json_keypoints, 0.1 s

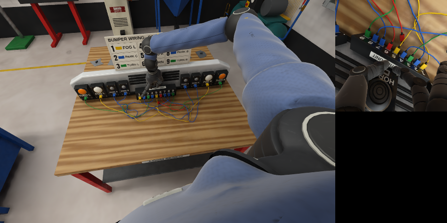R 859 -379 995, 21 -17 -96, -5 98 -18, 63, tips 0 -16 176, 15 125 157, -15 14 178. Base. Head -30 53. Camera 124 -46 1753, 52 -30 -80, -51 -86 0
{"arm": {"points": [833.5, -358.3, 1110.8, 860.8, -419.3, 1002.9, 856.4, -338.0, 987.6], "thumb": [0.0, -15.7, 176.4], "index": [15.2, 124.8, 156.9], "middle": [-15.2, 14.5, 178.2]}, "base": [0.0, 0.0, 0.000], "head": [-0.532, 0.917]}

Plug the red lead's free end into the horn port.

{"arm": {"points": [809.5, -356.0, 1106.5, 840.6, -413.6, 997.8, 830.4, -332.7, 983.5], "index": [15.2, 126.2, 155.5], "middle": [-15.2, 14.7, 177.6]}}
